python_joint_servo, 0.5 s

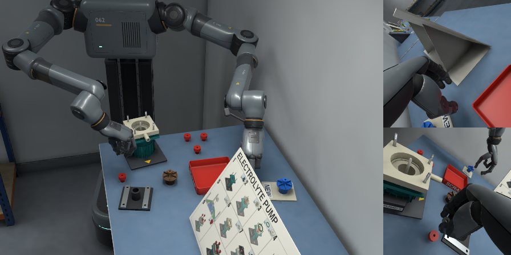R joints 74 38 -74 88 104 -53 -37, 565 52 118, -2 0 -100, -3 100 0, 10, tips 17 33 123, 25 58 125, 6 59 125, -14 43 57. L joints 33 74 -39 86 71 -47 16, 646 464 118, -1 -1 -100, -100 4 1, 38, tips 16 -20 123, 26 -74 125, 6 -74 124, -13 -40 67. Torso joints 684. Base. Camera 1760 263 1066, -82 1 -58, 0 100 2
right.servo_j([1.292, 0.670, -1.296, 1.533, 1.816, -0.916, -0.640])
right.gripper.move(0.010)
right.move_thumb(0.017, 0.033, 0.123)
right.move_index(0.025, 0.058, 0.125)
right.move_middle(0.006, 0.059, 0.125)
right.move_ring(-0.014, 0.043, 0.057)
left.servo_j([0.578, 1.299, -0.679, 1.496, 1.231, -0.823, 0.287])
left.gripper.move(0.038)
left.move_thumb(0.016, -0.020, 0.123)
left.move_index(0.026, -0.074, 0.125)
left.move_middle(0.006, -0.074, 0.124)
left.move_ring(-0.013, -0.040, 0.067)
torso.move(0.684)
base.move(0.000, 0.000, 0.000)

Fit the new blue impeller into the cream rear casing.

right.servo_j([1.292, 0.670, -1.296, 1.532, 1.817, -0.917, -0.641])
right.gripper.move(0.000)
right.move_thumb(0.017, 0.039, 0.122)
right.move_index(0.024, 0.056, 0.124)
right.move_middle(0.006, 0.054, 0.123)
left.servo_j([0.552, 1.278, -0.670, 1.254, 1.058, -0.821, 0.596])
left.gripper.move(0.037)
left.move_ring(-0.013, -0.040, 0.066)
